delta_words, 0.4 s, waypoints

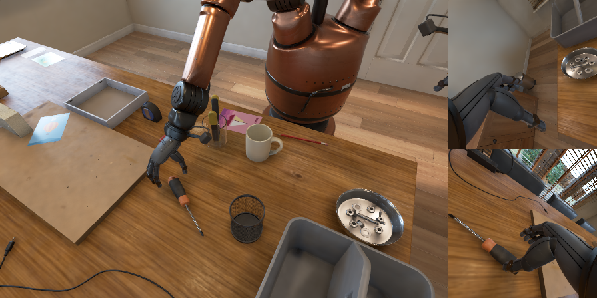R -166 522 389, 9 98 -15, -86 0 -51, 62, tips 13 2 105, 18 77 106, 4 77 105, -10 78 102. L 478 327 422, 0 100 0, -25 0 97, 81, tips 13 10 103, 18 -89 104, 3 -89 105, -11 -90 102. Camera 1359, -4 73 68, 100 5 0

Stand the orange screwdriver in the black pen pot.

R right 6 down 48 near 8 close 4t500503500i500498500m500495500r500495500 L right 0
